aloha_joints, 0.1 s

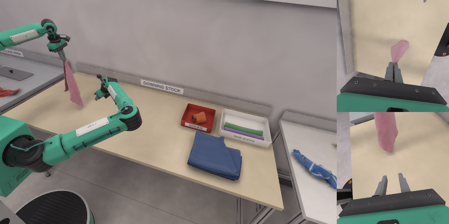R joints 108 48 -105 97 -54 53 -40, 639 -146 180, 14 64 -75, 98 -21 1, 32. L joints 128 16 -109 59 -61 95 -53, 702 121 390, 16 -1 -99, -99 4 -16, 3. Torso joints 529. Base. Camera -225 -852 901, 76 18 -62, 28 -96 7
[2.236, 0.283, -1.906, 1.027, -1.057, 1.667, -0.922, 0.02, 1.885, 0.843, -1.824, 1.696, -0.945, 0.928, -0.692, 0.29, 0.529, 0.000, 0.000, 0.000]

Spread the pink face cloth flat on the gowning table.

[2.275, 0.292, -1.912, 1.063, -1.007, 1.715, -0.884, 0.02, 1.885, 0.871, -1.821, 1.736, -0.946, 0.903, -0.677, 0.29, 0.530, 0.000, 0.000, 0.000]
